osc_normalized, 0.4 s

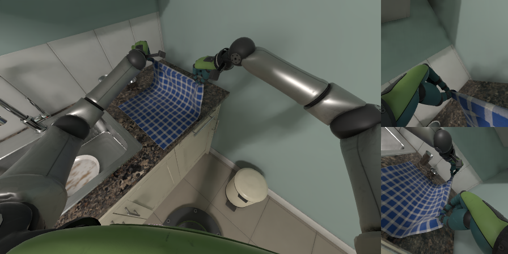R 625 49 185, 23 12 -97, 46 86 22, 0, tips 16 46 123, 18 60 126, 7 45 63, -11 43 56, -22 42 51. L 805 340 185, 63 10 -77, -72 -31 -62, 0, tips 16 -36 125, 17 -50 125, 6 -45 63, -10 -43 56, -22 -42 51. Camera 123 11 533, 59 9 -80, 15 -99 0

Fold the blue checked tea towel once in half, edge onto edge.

[0.250, -0.157, -0.340, -0.092, 0.201, -0.093, 1.00, 0.000, 0.000, 0.000, 0.000, 0.000, 0.000, 0.000, 0.000, 0.000, 0.000, 0.000, 0.000, 0.000, 0.000, 0.000, 0.250, -0.156, -0.335, -0.007, 0.044, -0.052, 1.00, 0.000, 0.000, 0.000, 0.000, 0.000, 0.000, 0.000, 0.000, 0.000, 0.000, 0.000, 0.000, 0.000, 0.000, 0.000]
